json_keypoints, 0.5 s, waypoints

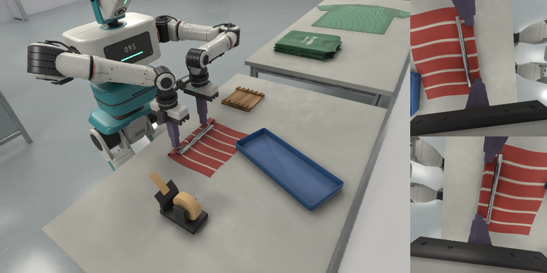R 446 -85 32, 0 0 -100, 99 12 0, 0. L 428 79 32, -1 0 -100, -99 -12 1, 0. Base. Camera 1065 -519 659, -57 53 -63, 73 68 -8
{"right": {"points": [445.5, -85.2, 152.1, 435.8, -86.5, 32.1, 455.7, -84.2, 32.1]}, "left": {"points": [428.6, 78.4, 151.8, 418.0, 77.4, 31.8, 437.9, 79.7, 31.7]}, "base": [0.0, 0.0, 0.000]}

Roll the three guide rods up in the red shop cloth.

{"right": {"points": [446.0, -84.9, 147.6, 436.3, -86.3, 27.5, 456.1, -84.0, 27.6]}, "left": {"points": [428.9, 78.5, 147.5, 418.3, 77.5, 27.6, 438.2, 79.9, 27.4]}, "base": [0.3, -0.1, 0.000]}
